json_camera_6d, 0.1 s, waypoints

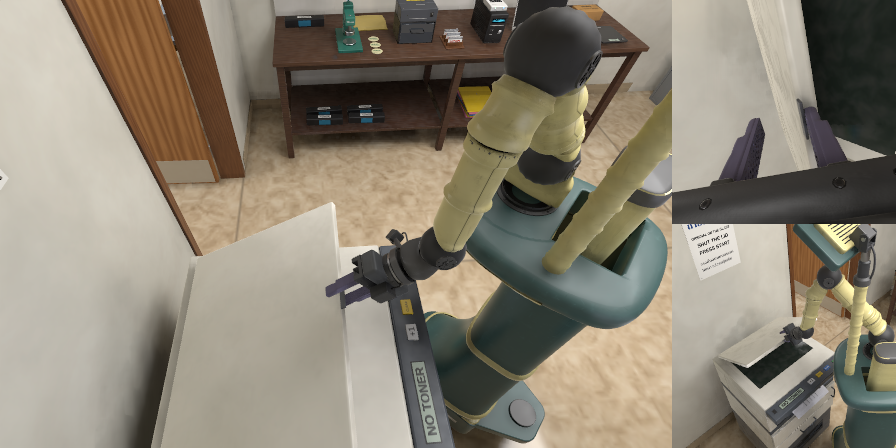R 8 139 737, -77 45 46, 64 45 63, 41. Camera 1867, -1 -63 -78
{"arm": {"position": [0.008, 0.139, 0.737], "rotation": [-0.072, -0.773, 0.630, 0.637, 0.450, 0.626], "gripper": 0.041}}

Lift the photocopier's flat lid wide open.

{"arm": {"position": [-0.043, 0.098, 0.675], "rotation": [-0.066, -0.773, 0.631, 0.624, 0.461, 0.631], "gripper": 0.040}}
